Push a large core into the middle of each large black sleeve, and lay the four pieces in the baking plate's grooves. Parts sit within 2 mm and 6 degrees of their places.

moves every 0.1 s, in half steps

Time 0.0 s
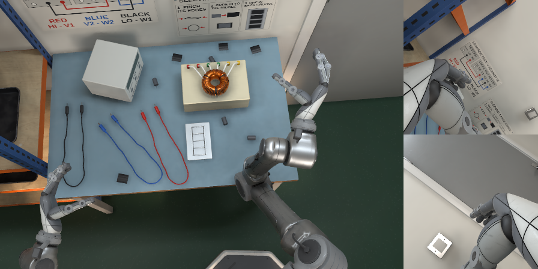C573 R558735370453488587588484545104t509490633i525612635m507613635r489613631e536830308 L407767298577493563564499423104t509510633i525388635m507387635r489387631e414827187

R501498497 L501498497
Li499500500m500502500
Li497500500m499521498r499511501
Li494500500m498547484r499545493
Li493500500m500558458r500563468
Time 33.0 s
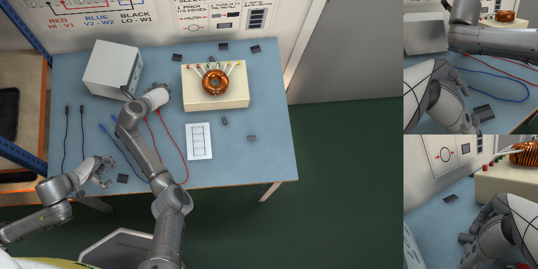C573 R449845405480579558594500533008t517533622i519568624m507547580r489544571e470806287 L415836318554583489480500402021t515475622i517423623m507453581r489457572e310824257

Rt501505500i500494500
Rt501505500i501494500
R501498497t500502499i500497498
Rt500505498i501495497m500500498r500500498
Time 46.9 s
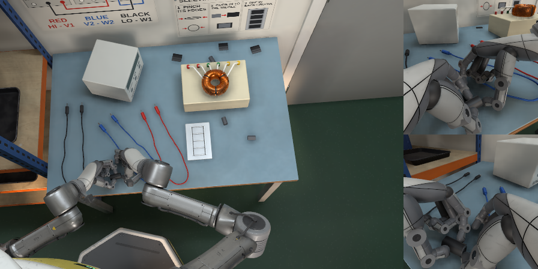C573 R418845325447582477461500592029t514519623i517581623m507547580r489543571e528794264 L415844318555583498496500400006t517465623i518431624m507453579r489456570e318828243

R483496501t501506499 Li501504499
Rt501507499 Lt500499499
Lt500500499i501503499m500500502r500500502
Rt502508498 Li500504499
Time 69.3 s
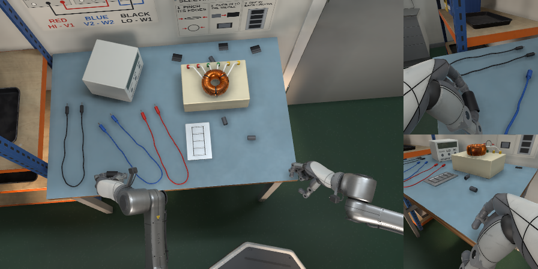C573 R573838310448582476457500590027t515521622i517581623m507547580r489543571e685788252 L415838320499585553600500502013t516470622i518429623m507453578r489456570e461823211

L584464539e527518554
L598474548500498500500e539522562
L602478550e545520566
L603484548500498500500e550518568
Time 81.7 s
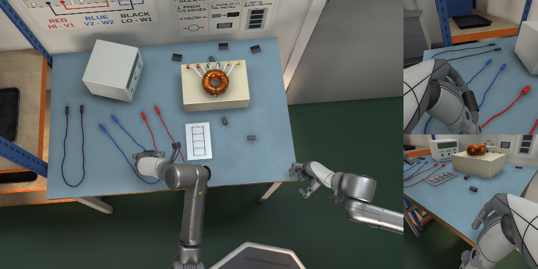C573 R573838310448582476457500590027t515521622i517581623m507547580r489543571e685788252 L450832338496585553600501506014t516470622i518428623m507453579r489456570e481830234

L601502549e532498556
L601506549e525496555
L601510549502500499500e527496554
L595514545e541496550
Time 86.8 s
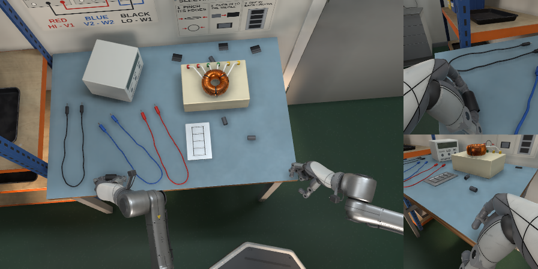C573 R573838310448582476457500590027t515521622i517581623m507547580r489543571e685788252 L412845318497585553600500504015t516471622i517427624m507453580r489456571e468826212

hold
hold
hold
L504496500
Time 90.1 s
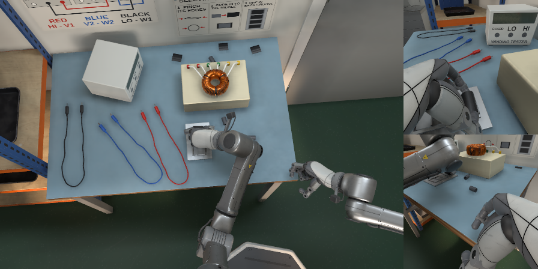C573 R573838310448582476457500590027t515521622i517581623m507547580r489543571e685788252 L491842362494585552599500511015t516471622i518427623m507453580r489456571e502827257

L498512496
L499504498
hold
hold
L499498498t499505500i499496500
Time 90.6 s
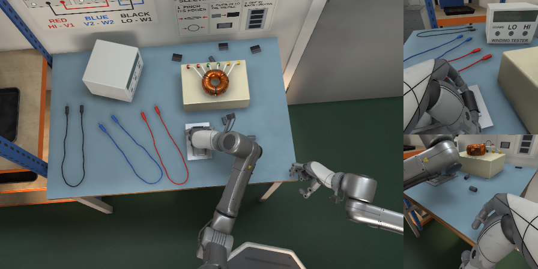C573 R573838310448582476457500590027t515521622i517581623m507547580r489543571e685788252 L491843362494585553599500511015t516471622i517427623m507453580r489456571e502827257

L499496498t498510500i499492500
Lt498512501i499490500
L499494498i499492500
L499492498t500501500i500495500
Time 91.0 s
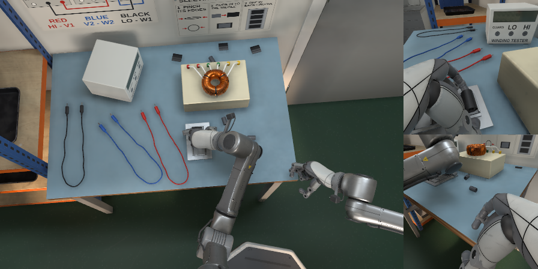C573 R573838310448582476457500590027t515521622i517581623m507547580r489543571e685788252 L491843362494585553599500511031t514482622i516417623m507453580r489456571e502827257

L499490498i500499500
L498482496i500503500
L497474493t500499500e492498508
L494472481500502500500
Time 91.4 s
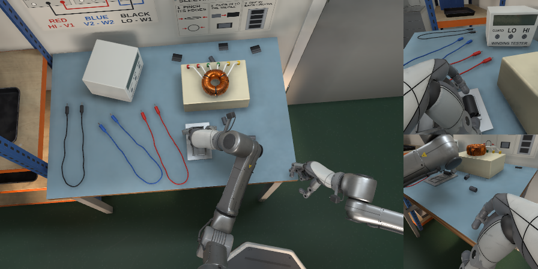C573 R573838310448582476457500590027t515521622i517581623m507547580r489543571e685788252 L490839361494585553599500511029t515480622i516418623m507453580r489456571e502827257

L492476471500504500500
L494482466500506500500
L495486472
L497492484500502500500
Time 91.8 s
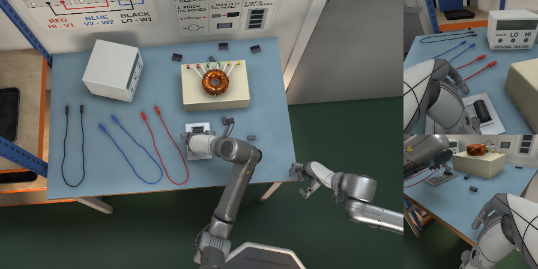C573 R573838310448582476457500590027t515521622i517581623m507547580r489543571e685788252 L489835356496585553600500508028t515480622i516418623m507453580r489456571e500828253

hold
L499500498
hold
L498498501
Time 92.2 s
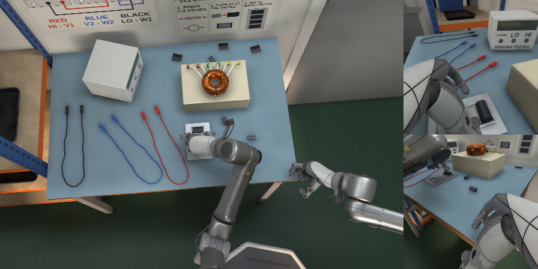C573 R573838310448582476457500590027t515521622i517581623m507547580r489543571e685788252 L489835355496585553600500508028t515480622i516418623m507453580r489456571e500829253

L497500514
L496504528
L498514531
L497522525500502500500
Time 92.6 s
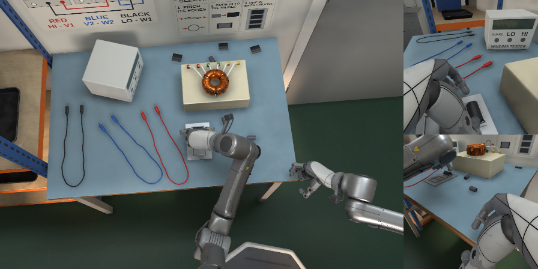C573 R573838310448582476457500590027t515521622i517581623m507547580r489543571e685788252 L489837360496585553600500508028t515480622i516418623m507453580r489456571e500827256

L497524512
L499518503
L499510498
hold
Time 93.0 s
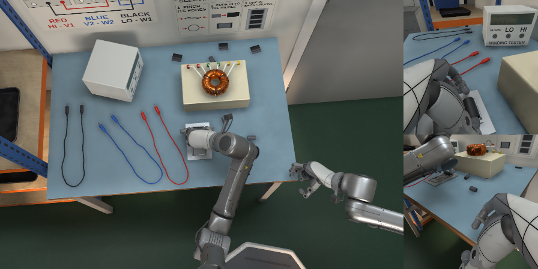C573 R573838310448582476457500590027t515521622i517581623m507547580r489543571e685788252 L489841362496585553600500507028t515480622i516418623m507453580r489456571e500827256

L499500498
hold
Li500502500
Lt501497500i501505500
hold
Li500504500
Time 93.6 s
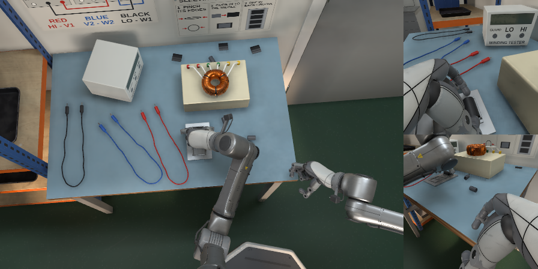C573 R573838310448582476457500590027t515521622i517581623m507547580r489543571e685788252 L489841362496585553600500507024t515478622i517423623m507453580r489456571e500827256

Lt501496500
Lt500498500i500503500m500500499r500500499
Lt500499500i500500501m500500501r500501500
Li500501500
Lt500497500i500503499m500500499r500500499
Lm500500497r500500497
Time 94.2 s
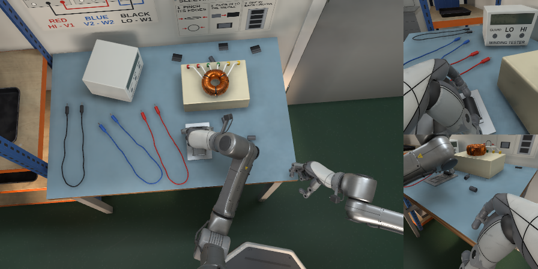C573 R573838310448582476457500590027t515521622i517581623m507547580r489543571e685788252 L489841362496585553600500507021t515476622i517425624m507453581r489457571e500827256

Lm500500496
L499498498m500500497r500499497
Li500501500r500499499
L497498497t500499500
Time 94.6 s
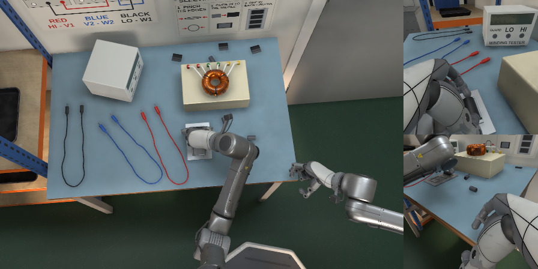C573 R573838310448582476457500590027t515521622i517581623m507547580r489543571e685788252 L489841362496585553600500507019t516475622i517426623m507453576r489456567e500827256

Lm500500501r500500501
hold
L497500499m500500502r500501502
hold
L499500498
Lm500500501
Lt500499500i500501500
Li500501500
Lt500499500i500501500
L499496498t500501500i500500499m500500499
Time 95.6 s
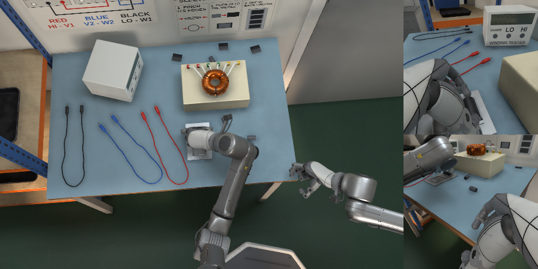C573 R573838310448582476457500590027t515521622i517581623m507547580r489543571e685788252 L488841362496585553600500507020t515475623i517425624m507453579r489457570e500828256

L499494498i500499500
L499488498t500501500e494498507
L501476491t500502500i500498500e493498505
L500468480t499504500i499495500m500500501r500500501
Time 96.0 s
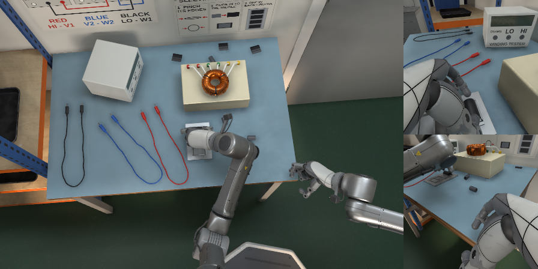C573 R573838310448582476457500590027t515521622i517581623m507547580r489543571e685788252 L488839361496585553600500507022t515476623i517424624m507453578r489457570e499827256

L502474469i499495500m500500502
L504486464r500500501
L504496474i500498500
L502498490m500500501r500500501
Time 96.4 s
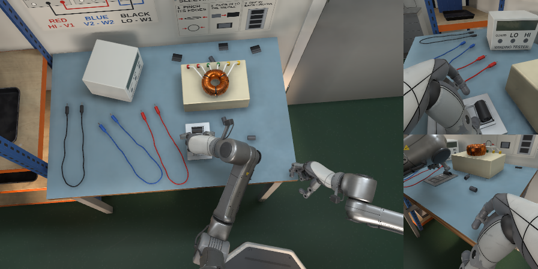C573 R573838309448582476457500590027t515521622i517581623m507547580r489543571e685788252 L489835355496585553600500507027t515480623i517419624m507453580r489457571e499829252

hold
hold
L512492467
L527484430
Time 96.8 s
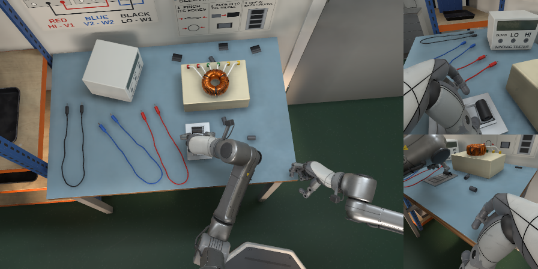C573 R573838310448582476457500590027t515521622i517581623m507547580r489543571e685788252 L489835355496585553600500507028t515480623i517419624m507453580r489457571e500829251

L539484401e518516429
L544490388e518514419
L546500387500498500500e520512409
L543508395e521506411
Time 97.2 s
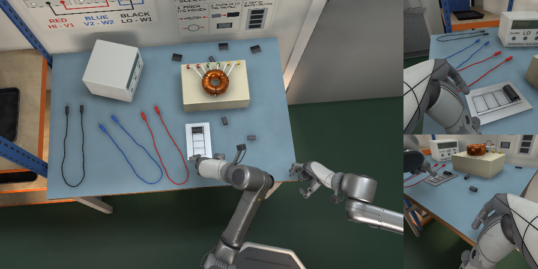C573 R573838309448582476457500590027t515521622i517581623m507547580r489543571e685788252 L499833332496585553600500507028t515480623i517419624m507453580r489457571e504832233

L534512416e516502424
L524514438e510500441
L513510464
hold
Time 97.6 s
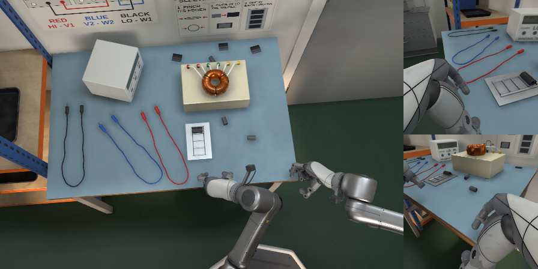C573 R573838310448582476457500590027t515521622i517581623m507547580r489543571e685788252 L504835319496585553600500508028t515480623i517419624m507453580r489457571e506832220

hold
hold
hold
B501501499
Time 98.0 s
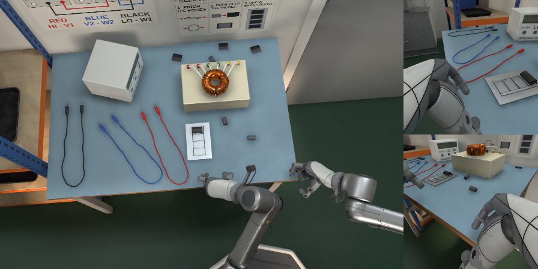C573 R573838310448582476457500590027t515521622i517581623m507547580r489543571e685788252 L504835318496585553600500508028t515480623i517419624m507453580r489457571e506832220

B505505491
B512513476
B521522459
B529530445
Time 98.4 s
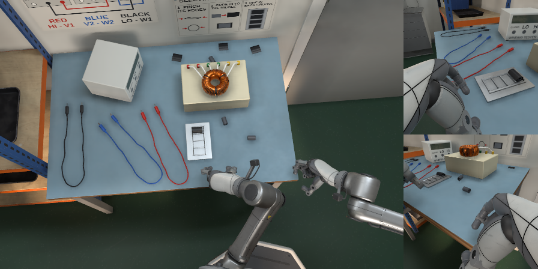C573 R577838313446582479463499593027t515521622i517581623m507547580r489543571e684788249 L509835326499585553600500501028t515480623i517419624m507453580r489457571e504832229

B535535436
B537537431
B537536431
B534534436
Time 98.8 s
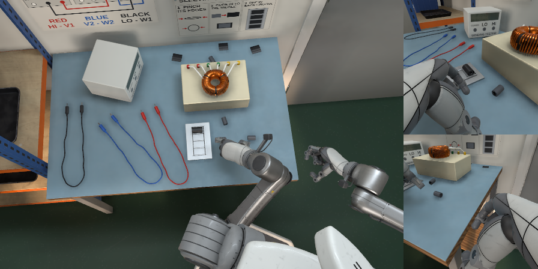C573 R587839326443582490482500598027t515521622i517581623m507547580r489543571e681788242 L523835352510585552598500482028t515480623i517419624m507453580r489457571e500832256

B528528447
B520521462
B511512479
hold
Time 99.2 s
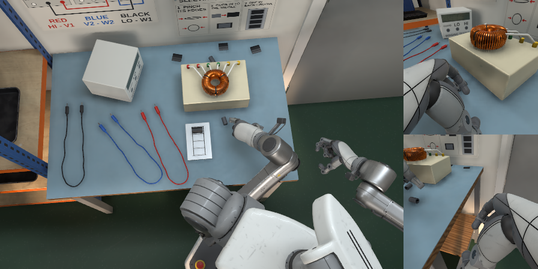C573 R595839332442582496493500600027t515521622i517581623m507547580r489543571e678788237 L533835365515585551596500471028t515480623i517419624m507453580r489457571e500832273

hold
hold
hold
hold
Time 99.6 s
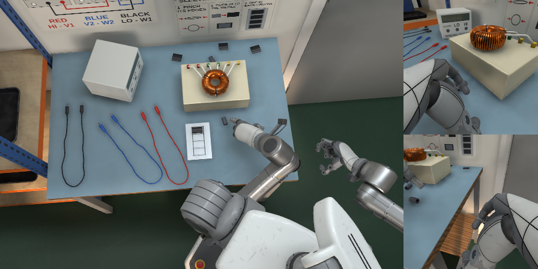C573 R595838331442582497493499600027t515521622i517581623m507547580r489543571e678788237 L534835364516585551596500471028t515480623i517419624m507453580r489457571e500832273

hold
hold
L504496498
L531488506502504499500e511500530
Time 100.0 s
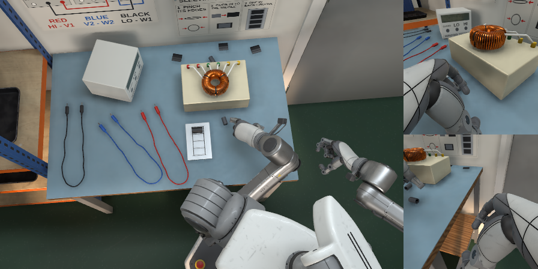C573 R595838332442582496493500600027t515521622i517581623m507547580r489543571e678788237 L534835365516585551596500471028t515480623i517419624m507453580r489457571e501832273

L562480517502508499500e527500554
L589474530502510499500e548496573
L601472544500510500500e563490588
L597476565497506499500e572480600
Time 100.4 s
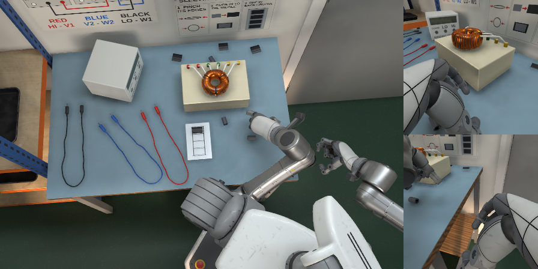C573 R595838332442582496493500600027t515521622i517581623m507547580r489543571e678788237 L551830371518584551594501465028t515480623i517419624m507453580r489457571e509831287

L580486588493500499500e570470609
L556498607489492500500e567462608
L535508620486488504500e564456605
L518516625486484502500e557452600
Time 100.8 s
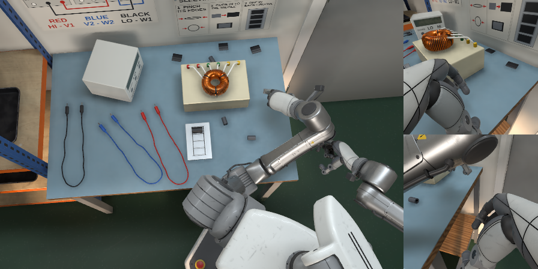C573 R595838332442582497493500600027t515521622i517581623m507547580r489543571e678788237 L564830389516587546595500468028t515480623i517419624m507453580r489457571e524824309

L505520626486482502500
L495522626487480501500
L487522625490478502500
L473518620501472502500
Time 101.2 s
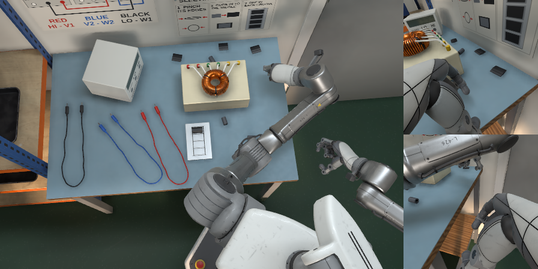C573 R595838332442582497493500600027t515521622i517581623m507547580r489543571e678788237 L565835418507592538599500484028t515480623i517419624m507453580r489457571e534811329

L457514609513468501500
L441506581526466500500
L432498550535468500500
L437496526533474501500
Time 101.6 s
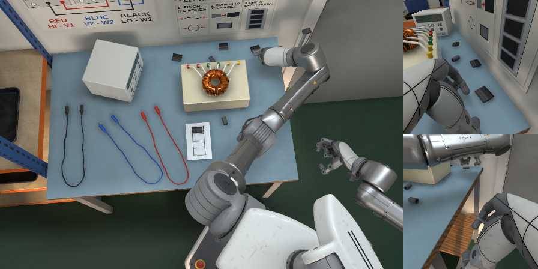C573 R595838332442582496493500600027t515521622i517581623m507547580r489543571e678788237 L555837437495586551600501507028t515480623i517419624m507453580r489457571e536802340

L453498513526480500500
L474498506515488500500
hold
hold
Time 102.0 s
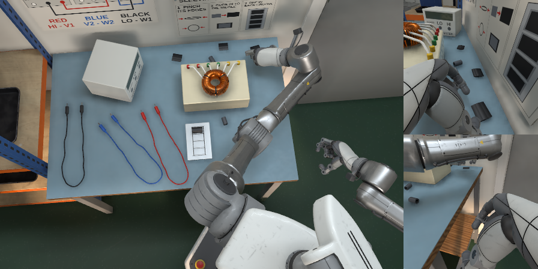C573 R595838332442582496493500600027t515521622i517581623m507547580r489543571e678788237 L548836439490579561599500517028t515480623i517419624m507453580r489457571e533804340

hold
L490506513
L486518528500498500500
L485528532
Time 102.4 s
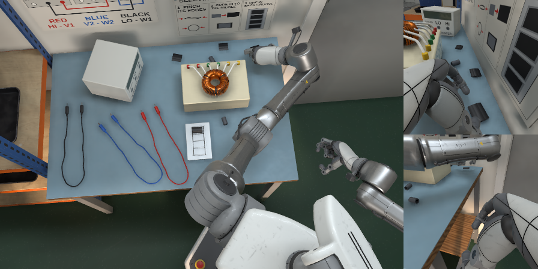C573 R595838332442582497493500600027t515521622i517581623m507547580r489543571e678788237 L547838442489579561598500518028t515480623i517419624m507453580r489457571e534802342

L490534524
L494532511
L496524502
L497512499
